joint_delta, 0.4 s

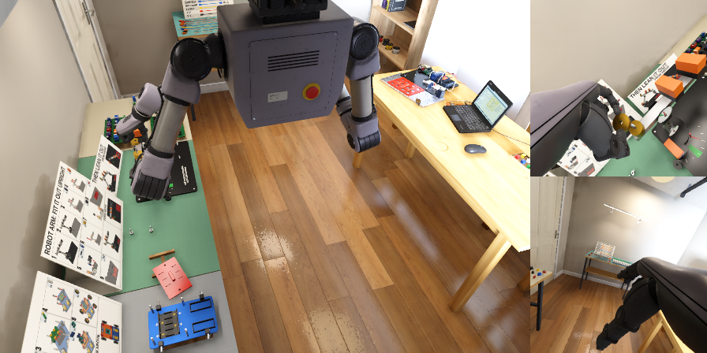R joints -8 14 136 10 -64 29, 473 -277 1246, 43 27 -86, 90 -22 38, 96, tips 15 -12 123, 26 105 124, 5 106 125, -16 106 122, -40 102 103. L joints -23 28 131 -11 -103 84, 291 448 1135, -1 0 -100, -26 -96 0, 15, tips 15 -25 109, 23 -65 110, 5 -44 63, -12 -43 56, -28 -40 51. Torso joints 795. Base. Camera -831 280 1947, 70 -20 -69, -27 -96 0

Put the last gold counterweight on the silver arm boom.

L506491461494533498486t501493497i499507497m500500500r500500500l500500500 B500500500
